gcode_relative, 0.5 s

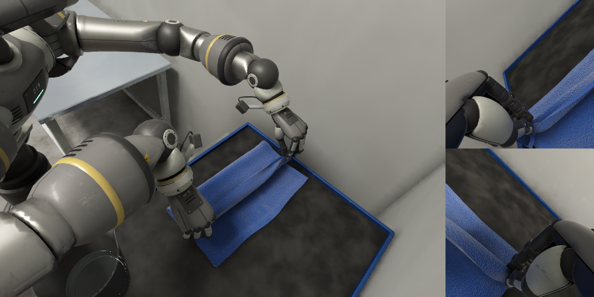R 606 -242 58, 1 -2 -100, 69 -72 2, 0, tips 12 32 104, 18 43 106, 6 46 105, -10 38 103, -23 39 92. L 810 -45 58, 15 -16 -98, -67 71 -22, 0, tips 14 -35 104, 18 -46 106, 5 -44 105, -10 -39 103, -23 -40 92. Camera 613 -451 562, 6 63 -78, 100 1 8

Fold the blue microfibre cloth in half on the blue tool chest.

T1 G91 G1 X11.2 Y-12.8 Z-21.3 A-0.3 B-0.3 C0.0 S0.0
T2 G91 G1 X10.6 Y-12.1 Z-21.4 A-1.3 B-1.0 C0.0 S0.0
